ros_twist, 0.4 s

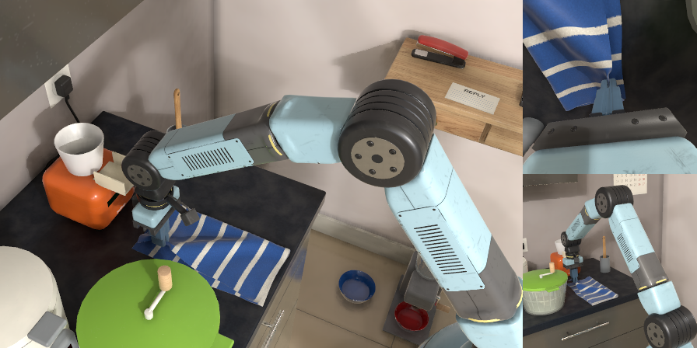R 666 -471 40, 0 0 -100, 72 69 0, 2. Camera 790 291 1024, -28 -64 -72, -93 35 6

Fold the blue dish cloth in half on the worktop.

twist: {linear: {x: 0.026, y: 0.008, z: -0.033}, angular: {x: 0.00, y: 0.00, z: 0.00}}
gripper: {position: 0.002}
